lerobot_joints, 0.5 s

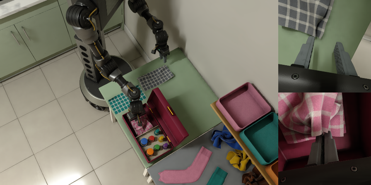R joints 19 2 18 67 35 -83 -19, 490 -417 39, 2 -1 -100, -56 -83 0, 3. L joints 6 2 -26 88 -21 -74 -74, 457 67 62, 26 -16 -95, -81 49 -31, 36. Torso joints 945. Base. Camera 714 -936 1753, -16 37 -91, 89 46 3
{"right_j1.pos": 18.6, "right_j2.pos": 2.3, "right_j3.pos": 18.0, "right_j4.pos": 67.4, "right_j5.pos": 35.0, "right_j6.pos": -83.1, "right_j7.pos": -18.8, "right_grip.pos": 2, "left_j1.pos": 6.2, "left_j2.pos": 1.6, "left_j3.pos": -26.0, "left_j4.pos": 88.3, "left_j5.pos": -21.2, "left_j6.pos": -74.1, "left_j7.pos": -73.6, "left_grip.pos": 33, "t1.pos": 944.8, "forward.pos": 0.0, "left.pos": 0.0, "turn_left.pos": 0.0}

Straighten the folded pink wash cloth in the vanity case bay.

{"right_j1.pos": 18.7, "right_j2.pos": 2.1, "right_j3.pos": 18.5, "right_j4.pos": 66.9, "right_j5.pos": 34.7, "right_j6.pos": -82.4, "right_j7.pos": -18.8, "right_grip.pos": 1, "left_j1.pos": 6.2, "left_j2.pos": 1.6, "left_j3.pos": -26.0, "left_j4.pos": 88.3, "left_j5.pos": -21.2, "left_j6.pos": -74.1, "left_j7.pos": -73.6, "left_grip.pos": 33, "t1.pos": 944.8, "forward.pos": 0.0, "left.pos": 0.0, "turn_left.pos": 0.0}
